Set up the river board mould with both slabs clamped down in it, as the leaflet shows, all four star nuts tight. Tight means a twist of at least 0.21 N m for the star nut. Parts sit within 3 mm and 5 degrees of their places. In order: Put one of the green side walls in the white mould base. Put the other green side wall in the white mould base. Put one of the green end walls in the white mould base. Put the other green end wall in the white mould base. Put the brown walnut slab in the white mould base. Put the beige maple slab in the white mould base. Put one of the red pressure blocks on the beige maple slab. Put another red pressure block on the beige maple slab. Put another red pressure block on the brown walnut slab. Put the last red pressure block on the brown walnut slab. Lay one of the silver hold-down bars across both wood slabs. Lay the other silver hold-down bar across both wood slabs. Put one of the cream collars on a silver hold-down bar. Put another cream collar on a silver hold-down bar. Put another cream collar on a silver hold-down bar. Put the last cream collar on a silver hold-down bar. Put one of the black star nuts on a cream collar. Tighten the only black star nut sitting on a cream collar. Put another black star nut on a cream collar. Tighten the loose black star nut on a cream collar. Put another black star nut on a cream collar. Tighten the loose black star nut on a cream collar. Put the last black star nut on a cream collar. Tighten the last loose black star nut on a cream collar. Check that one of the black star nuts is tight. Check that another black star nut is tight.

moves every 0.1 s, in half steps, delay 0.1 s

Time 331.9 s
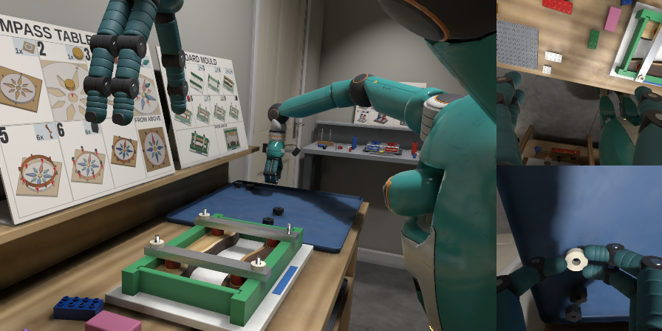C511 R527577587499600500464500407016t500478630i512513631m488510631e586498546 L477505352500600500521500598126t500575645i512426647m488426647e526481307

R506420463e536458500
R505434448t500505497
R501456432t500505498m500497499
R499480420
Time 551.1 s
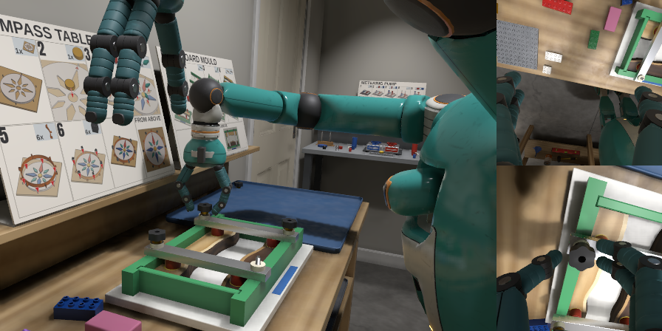C511 R479564464501600500600499501039t500471645i512527646m488528647e538513509 L477505352500600500521500598126t500575645i512426647m488426647e526481307

R500500500500466500500
hold
hold
R500500500500500500500t500504500i500496500m500495500
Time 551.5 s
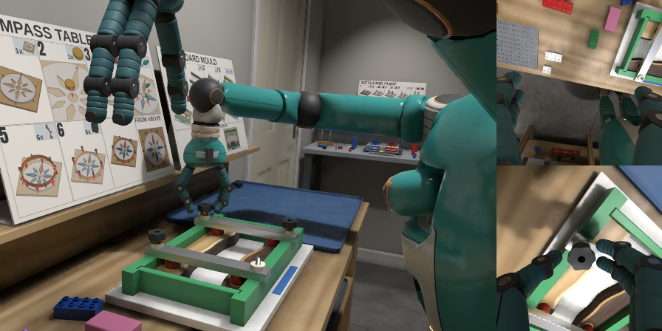C511 R480564463501600500595499531039t500471645i512527646m488528647e538512509 L477505352500600500521500598126t500575645i512426647m488426647e526481307

Rt500505500i500495500m500494500
hold
Rt500505500i500495500m500494500
Rt500505500i500495500m500494500
Rt500505500m500497499
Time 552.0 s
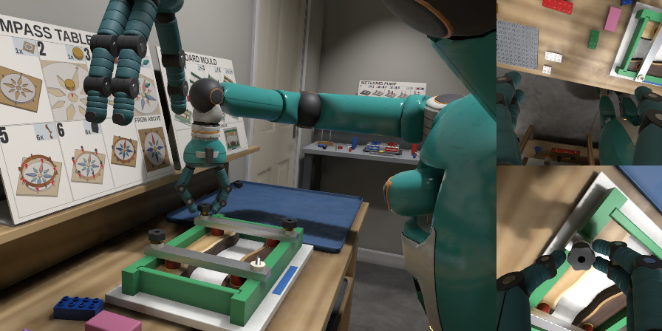C511 R480564463501600500595499531029t500476645i512522646m488522647e538512509 L477505352500600500521500598126t500575645i512426647m488426647e526481307

Rt500502500i500501500m500500499
Rt500504498i500497499m500495498
Rt500508497i500493498m500491498
Rt500511496i500490497m500488497
hold
Rt500511496i500491497
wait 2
R500500500500524500500
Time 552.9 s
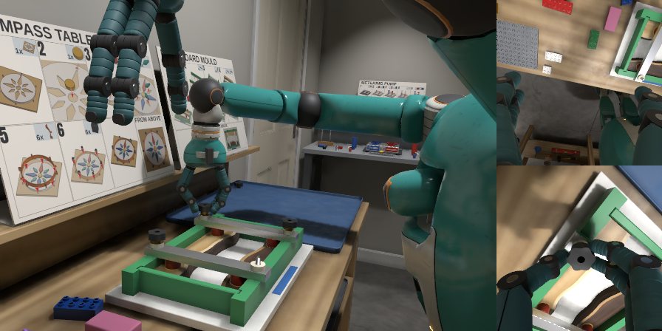C511 R480564463501600500595499531023t500480645i512520646m488520647e538512509 L477505352500600500521500598126t500575645i512426647m488426647e526481307

R500500500500554500500
R498500501500580500500
R498500501500596500500
R498500501501604502500e503496501
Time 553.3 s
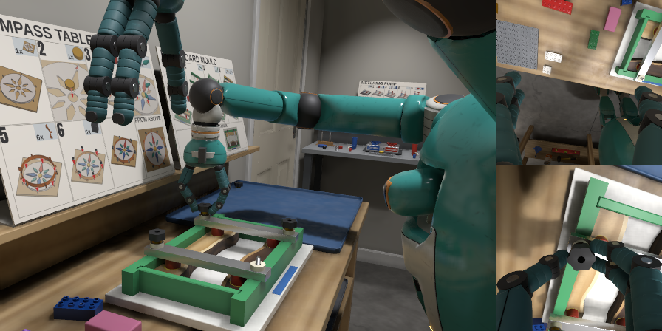C511 R480564464501600500599499485023t500480645i512520646m488520647e538513509 L477505352500600500521500598126t500575645i512426647m488426647e526481307

R498500501501608502500
R498500501500608500500
R498500501500606500500
R498500501500608500500e501498502
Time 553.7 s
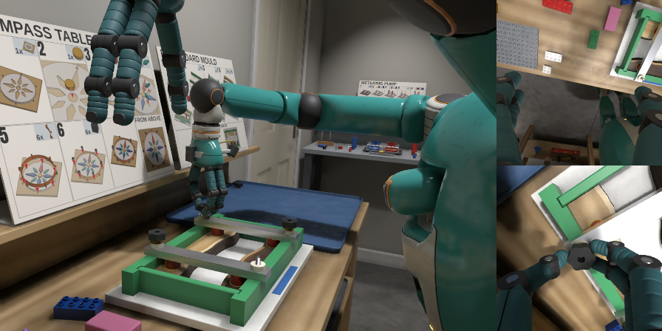C511 R480564464500600500557500418023t500480645i512520646m488520647e539513509 L477505352500600500521500598126t500575645i512426647m488426647e526480307

R500500500500608500500
R500500500500608500500
R498500501500606500500
R498500501500606500500
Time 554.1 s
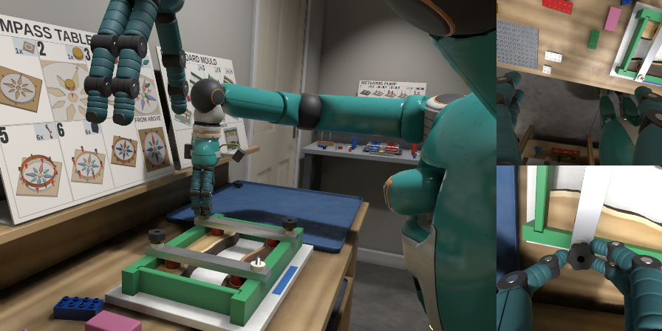C511 R480564464500600500479500402023t500480645i512520646m488519647e539514510 L477505352500600500521500598126t500575645i512426647m488426647e526481307

R498500501500608500500e500496500
R497500499501608502500
R497498499503610501500
R500498500500608500500
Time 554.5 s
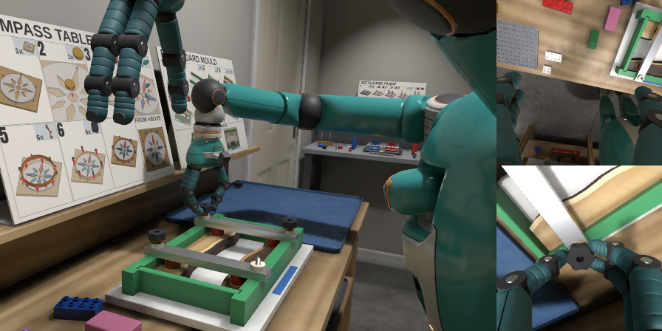C511 R480564464500600500414500449023t500479645i512519646m488518647e539514510 L477505352500600500521500598126t500575645i512426647m488426647e526480307

R498498501500606500500
R498498501500608500500e500496500
R498500501500608500500
R498500501500608500500
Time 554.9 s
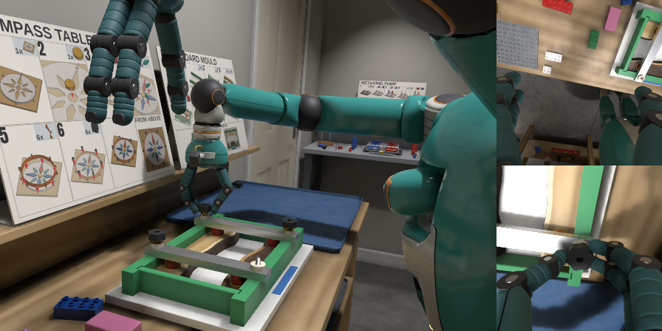C511 R481564464500600500404500527023t500479645i512519646m488518647e539514509 L477505352500600500521500598126t500575645i512426647m488426647e526480307

R498498501500608500500
R497498499501608502500
R497500499501608502500e499496498
R497498499500608500500
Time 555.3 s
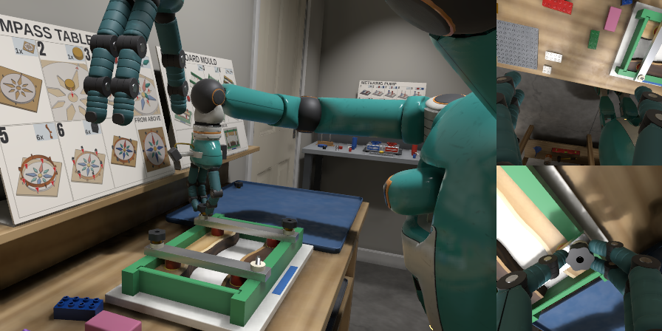C511 R480564463500600500455500589023t500479645i512519646m488518647e539515509 L477505352500600500521500598126t500575645i512426647m488426647e526480307

R497498499500604500500
R497498499500586500500
R497498499500564500500
R497498499500536500500
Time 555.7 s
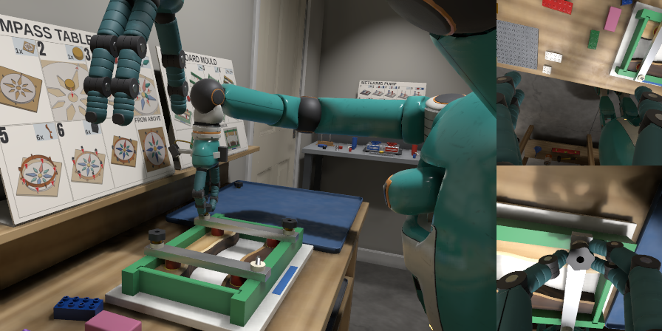C511 R480564463500600500524500597023t500479645i512519646m488519647e538516509 L477505352500600500521500598126t500575645i512426647m488426647e526480307

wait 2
Rt500509497i500494498m500493498
Rt500503499i500498499m500498499
Rt500499500i500501500m500501500
Rt500498500i500502500m500502500
Rt500496500i500503500m500503500
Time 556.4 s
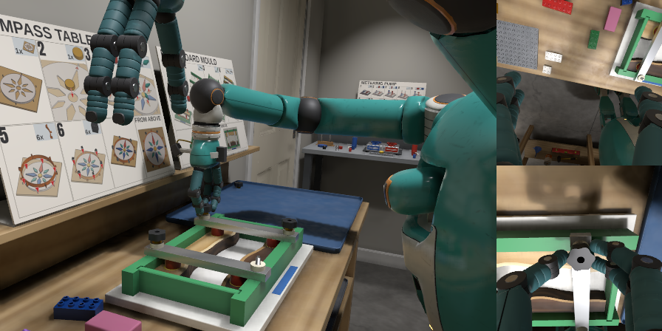C511 R480564463501600500534500594025t500479645i512520646m488521647e538516509 L477505352500600500521500598126t500575645i512426647m488426647e526480307

R500500500t500495500i500504500m500504500
Rt500495500i500506500m500507499
Rt500496500
Rm500503499
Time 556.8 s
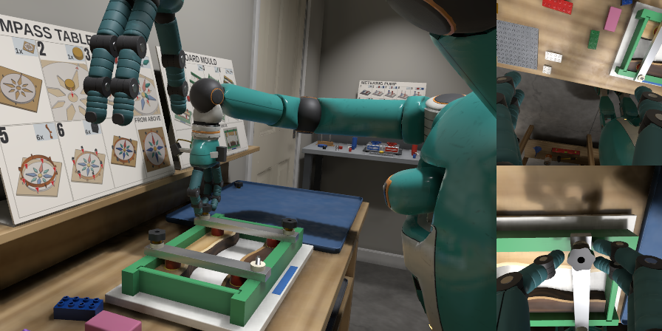C511 R480564463500600500534500594035t500473645i512525646m488526647e538516509 L477505352500600500521500598126t500575645i512426647m488426647e526480307

Rm500501500
R500500500500496500500
R500500500500476500500
R502500499500450500500e499492503
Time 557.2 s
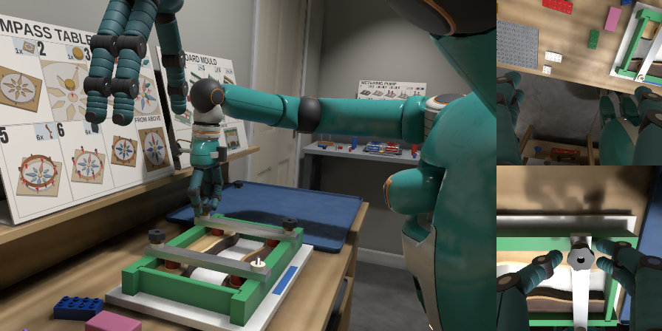C511 R480564463500600500530500595039t500472645i512527646m488528646e538516509 L477505352500600500521500598126t500575645i512426647m488426647e526480307

R502500499500424500500
R500498500500404500500
R501498502500396500500
R501500502500394500500
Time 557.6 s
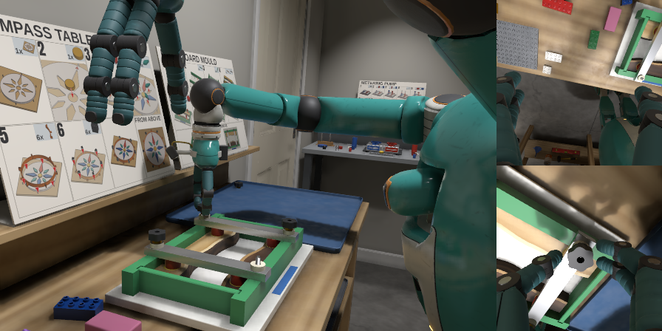C511 R480564463500600501469500595039t500472645i512527646m488528646e538515509 L477505352500600500521500598126t500575645i512426647m488426647e526481307

R501500502500394500500e502494504
R500500500500394500500
R500500500500394500500
R501500502499394498500
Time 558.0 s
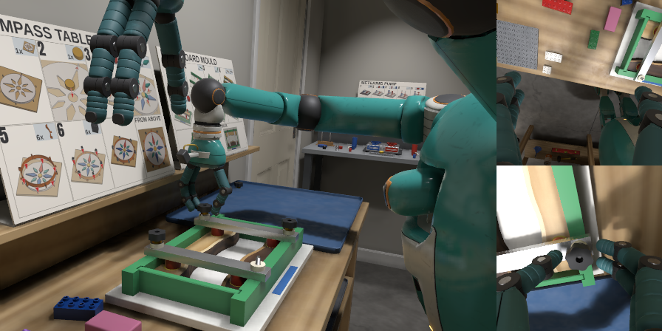C511 R480564463500600501410500543039t500472645i512527646m488528646e538514509 L477505352500600500521500598126t500575645i512426647m488426647e526481307

R499500503499394498500
R499502503500394500500e501494502
R499502503500394500500
R498498501500394500500
